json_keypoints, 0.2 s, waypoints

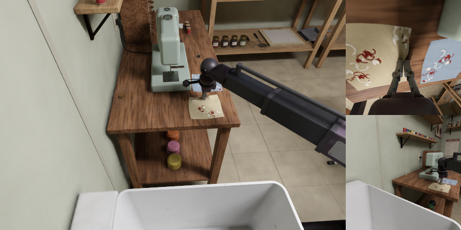R 548 -665 775, 0 -19 -98, 2 -98 19, 2. Camera 725 120 1466, -2 -70 -71, -100 5 -2
{"arm": {"points": [547.6, -642.2, 893.0, 547.5, -654.8, 773.2, 547.8, -676.1, 777.4]}}

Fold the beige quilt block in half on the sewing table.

{"arm": {"points": [547.4, -597.8, 899.8, 547.1, -642.9, 788.1, 547.4, -660.8, 797.1]}}
